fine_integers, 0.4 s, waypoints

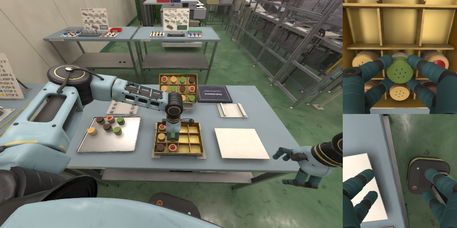R 346 -363 973, 0 0 -100, -100 -8 0, 70, tips 19 -43 131, 19 43 131, -19 43 131, -19 -43 131. L 417 88 908, -1 1 -100, -97 -24 1, 18, tips 19 17 130, 19 -17 131, -19 -16 130, -19 17 130. Base. Head 15 50. Camera 128 18 1428, 62 17 -77, 26 -97 0
34649,-36255,97253,-23127,21246,11,6969,1856,-4320,13119,1857,4269,13107,-1857,4269,13107,-1857,-4263,13108,41689,8760,90777,-24683,19395,186,1833,1937,1734,12975,1857,-1719,13073,-1857,-1636,13033,-1857,1729,13050,0,0,0,2593,8717

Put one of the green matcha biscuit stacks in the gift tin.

34648,-36243,97249,-23134,21255,24,6929,1856,-4307,13042,1857,4263,13060,-1857,4264,13060,-1857,-4259,13062,41672,8790,88928,-24691,19396,55,358,1898,1041,12728,1857,-401,12565,-1857,-346,12543,-1857,371,12535,24,4,1,2591,8718
